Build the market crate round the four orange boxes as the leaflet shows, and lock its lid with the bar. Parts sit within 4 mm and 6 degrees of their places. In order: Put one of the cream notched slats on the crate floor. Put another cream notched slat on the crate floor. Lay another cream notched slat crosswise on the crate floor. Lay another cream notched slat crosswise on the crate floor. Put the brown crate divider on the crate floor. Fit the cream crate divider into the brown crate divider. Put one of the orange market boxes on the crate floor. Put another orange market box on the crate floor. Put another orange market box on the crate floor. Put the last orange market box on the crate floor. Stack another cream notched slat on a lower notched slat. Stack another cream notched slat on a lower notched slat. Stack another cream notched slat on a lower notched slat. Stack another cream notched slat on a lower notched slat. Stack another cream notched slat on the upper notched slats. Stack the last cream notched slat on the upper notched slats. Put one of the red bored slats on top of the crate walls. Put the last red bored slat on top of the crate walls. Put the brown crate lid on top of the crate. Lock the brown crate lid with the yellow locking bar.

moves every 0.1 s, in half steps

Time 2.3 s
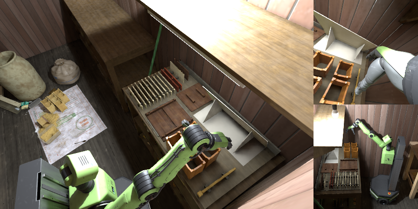C552 R548678334500600500594500534096t515488623i521606624m504606625r487607622e480680298

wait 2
Ri501500500r500489501
Ri502500500m501500500r500458494
Rm502500500r502436467
Rm502500500r503448447
Ri501500500r502477457
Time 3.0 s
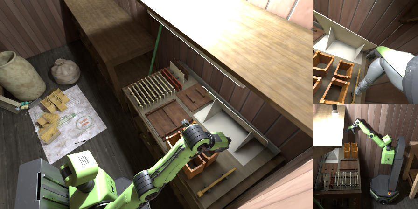C552 R548679334500600500594500534096t515488623i523606624m506606625r489543592e480680298

Rr501496478
Rr500499493
Rt500501500i500499500m500499500r500500495
R486496495497498502500t500509501i500488501m500491500
R468490486490492507500t500511501i500485501m500488500r500501498
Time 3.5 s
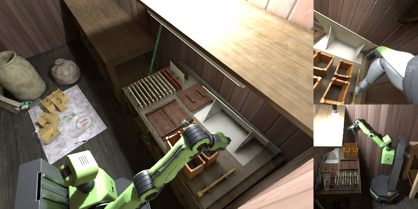C552 R547678334499600499594501534096t515490624i524602625m506604625r490540567e480679298

R449482478483488510500t500515501i500487500m500488500e473470493
R437480471481486514500t500512500i500488500m500488500e460460489
R436480473482488513500t500513500i500488500m500488500e456458487
R446486477485488511500t500513500i500487500m500488500
R467492485490492507500t500513500i500488500m500488500
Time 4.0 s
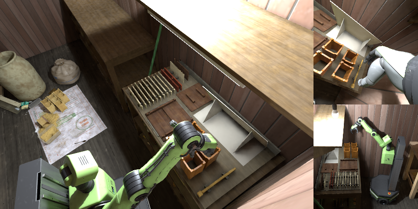C552 R533674327490598484589516543056t515511624i524580625m506584625r490540566e471671296

R484496492t500511500i500488500m500488500
R496500498t500509500i500488500m500488500
Rt500509500i500489500m500488500
Rt500510500i500495500m500489500
Rt500509500i500496500m500495500
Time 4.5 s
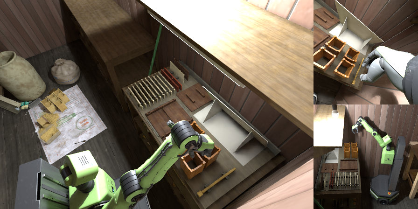C552 R531673326489598482588518544023t515526625i524563626m506565626r490540566e469670296

Rt500504500m500496500
hold
R500494500t500505498i500496499m500495498r500500499e506498501
R500484500t500501500i500501500m500499500r501500500e506488501
R500474500t500501500i500501500r501500500e503476500
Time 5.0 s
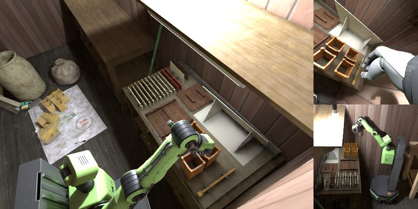C552 R531672326489598482588518544011t515533624i524559625m506560624r490540566e470669296

R500464500r500500501e503466500
R500456500r499500500e508466501
R500450500e515468504
R501444502e512466503
R501446502e506458501
